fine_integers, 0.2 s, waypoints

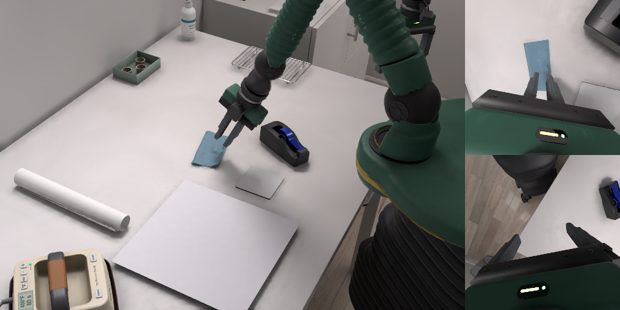R 381 3 222, 0 0 -100, 0 100 0, 110. L 406 468 57, 25 30 -92, -75 -54 -38, 20. Base. Camera -776 900 991, 73 -28 -62, -32 -94 5
38085,268,22198,1,-31403,39,11000,40581,46782,5735,-24541,12322,-1204,1988,0,0,0

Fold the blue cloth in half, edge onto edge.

38132,331,22178,2,-31408,20,11000,40235,48134,6390,-23401,15857,-425,2188,8,9,-3
